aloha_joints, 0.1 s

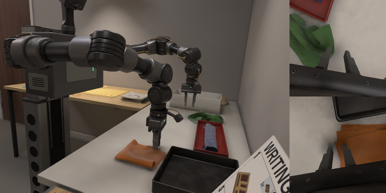R joints 95 5 -111 80 -70 9 161, 557 -67 804, 0 0 -100, 8 -100 0, 26. L joints 107 35 -120 76 -73 18 55, 603 371 881, 0 0 -100, -96 -27 0, 34. Torso joints 654. Base. Camera 776 -754 1161, -37 90 -22, 92 39 5
[1.862, 0.613, -2.103, 1.325, -1.278, 0.320, 0.967, 0.31, 1.657, 0.090, -1.937, 1.391, -1.230, 0.149, 2.802, 0.23, 0.654, 0.000, 0.000, 0.000]

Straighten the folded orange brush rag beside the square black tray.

[1.862, 0.614, -2.103, 1.324, -1.278, 0.321, 0.967, 0.31, 1.645, 0.086, -1.941, 1.381, -1.223, 0.141, 2.797, 0.23, 0.654, 0.000, 0.000, 0.000]
